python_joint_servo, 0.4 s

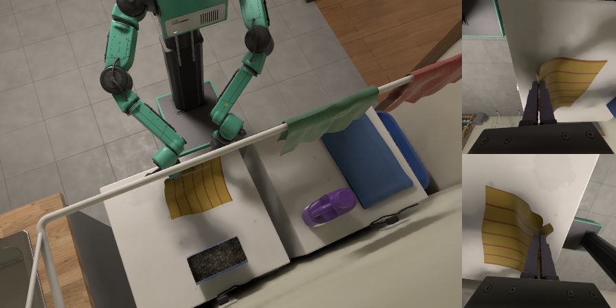R joints 61 38 -79 66 77 -73 -70, 539 -264 925, -1 7 -100, -99 -11 0, 3. L joints 78 -3 -116 56 106 -43 -30, 519 -102 927, 4 -37 -93, 99 11 0, 2. Torso joints 919. Camera 948 -281 2245, -29 18 -94, 40 92 6
right.servo_j([1.072, 0.671, -1.384, 1.152, 1.336, -1.270, -1.217])
right.gripper.move(0.003)
left.servo_j([1.367, -0.053, -2.016, 0.977, 1.854, -0.754, -0.529])
left.gripper.move(0.002)
torso.move(0.919)

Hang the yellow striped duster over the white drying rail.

right.servo_j([1.063, 0.653, -1.384, 1.120, 1.333, -1.258, -1.230])
right.gripper.move(0.006)
left.servo_j([1.346, -0.070, -2.016, 0.936, 1.862, -0.753, -0.554])
left.gripper.move(0.000)
torso.move(0.937)
